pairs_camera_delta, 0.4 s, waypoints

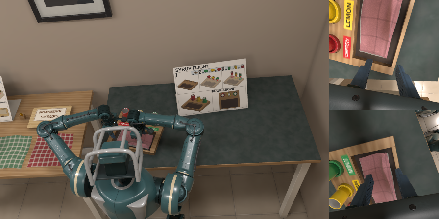R -123 149 1772, 13 54 83, -27 83 -49, 44. L -273 125 1814, 14 54 83, -28 83 -49, 47. Base. Camera 1547, -10 -65 -76

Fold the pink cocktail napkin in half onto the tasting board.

R: position x=+7 y=+2 z=-4 rotation rx=+0.0 ry=-0.3 rz=-0.4 grip=+4 | L: position x=-2 y=-2 z=-1 rotation rx=-0.5 ry=-0.5 rz=-0.2 grip=+2 | base forward=+0 left=+0 turn_left=+0.0
